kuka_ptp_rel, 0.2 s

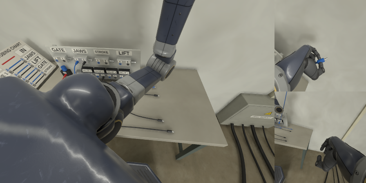R joints 85 85 -43 61 119 -109 -33, 379 -473 1272, 1 44 -90, 82 51 26, 10, tips 17 29 106, 18 64 108, 6 44 74, -10 40 66, -21 39 59. L joints 10 89 -10 101 -20 -107 93, 533 295 1540, 99 -11 -9, -11 -99 0, 2, tips 19 -34 106, 19 -58 108, 7 -46 62, -10 -43 56, -22 -43 50. Torso joints 659. Base. Head 50 50. Camera 81 59 1516, 41 49 -77, 77 -64 0

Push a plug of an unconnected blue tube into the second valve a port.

R: PTP_REL {A1 -0.34, A2 0.07, A3 -0.16, A4 -0.39, A5 -0.17, A6 0.10, A7 -0.16}
R: GRIP(9.4)
L: PTP_REL {A1 -0.07, A2 -0.21, A3 -0.11, A4 -0.35, A5 -0.04, A6 0.39, A7 0.22}
L: GRIP(0.0)
SET_base({forward -42.8, left 9.4, turn_left 3.07})
